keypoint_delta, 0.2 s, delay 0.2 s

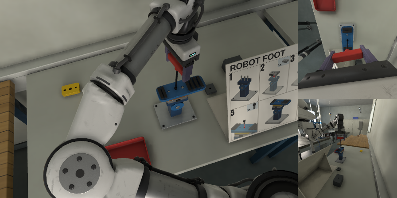R 42 500 393, 0 100 0, -48 0 88, 75. Base. Camera 785, -7 86 50, 100 8 0

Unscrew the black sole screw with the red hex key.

R500498499422499504576500495 B500500500
